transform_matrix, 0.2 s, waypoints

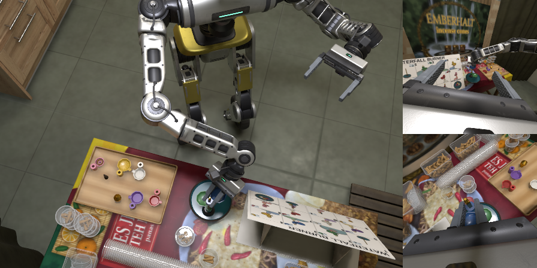R 586 -192 892, 37 -60 -71, -85 -53 0, 20. L 398 200 1128, 52 -84 -13, -85 -51 -13, 110. Camera 821 -287 2070, -36 10 -93, 26 97 0
right matrix: 0.379 -0.847 0.373 0.586 -0.598 -0.532 -0.600 -0.192 0.706 0.004 -0.708 0.892; gripper: 0.020
left matrix: -0.048 -0.850 0.524 0.398 -0.176 -0.510 -0.842 0.200 0.983 -0.133 -0.125 1.128; gripper: 0.110

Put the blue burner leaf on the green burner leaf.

right matrix: 0.379 -0.845 0.376 0.586 -0.599 -0.534 -0.597 -0.192 0.706 0.001 -0.709 0.817; gripper: 0.000
left matrix: -0.048 -0.850 0.525 0.398 -0.176 -0.510 -0.842 0.199 0.983 -0.132 -0.125 1.128
